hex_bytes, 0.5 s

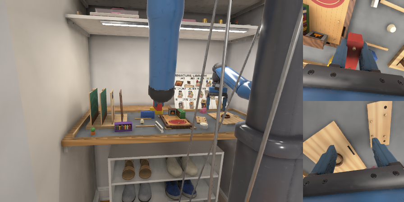R 381 236 903, 0 100 -1, -97 0 23, 77. L 47 221 897, -1 100 1, -96 -1 -26, 29. Base. Camera 328, 1 22 98, 100 -2 0

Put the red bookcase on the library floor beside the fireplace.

7FE7FD7F88008008003358F760696E7F480B976BD8800800800
